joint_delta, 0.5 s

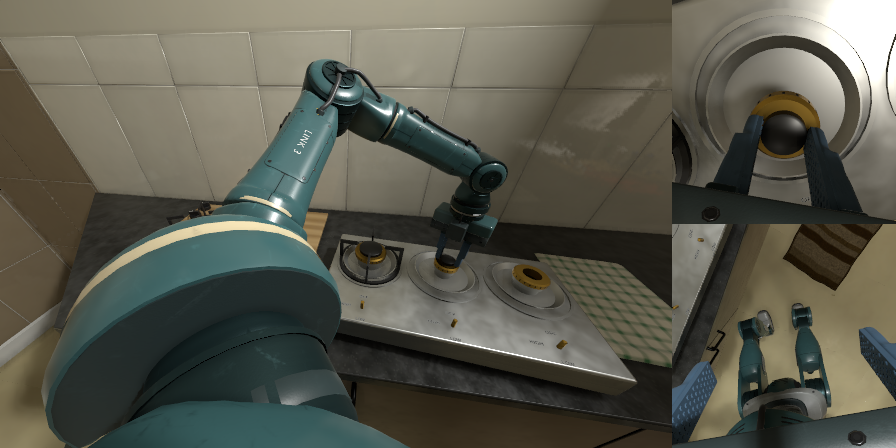R joints 140 21 -97 71 -48 115 -124, 402 -107 479, 0 0 -100, 0 -100 0, 110. L joints -53 140 38 92 119 -65 51, 500 286 133, 0 1 -100, 32 -95 0, 33. Torso joints 409. Base. Head 60 34. Camera 73 77 495, 41 72 -56, 87 -50 0

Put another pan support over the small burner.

R500500500499500501500500 L517519465501527523488511 B500500500
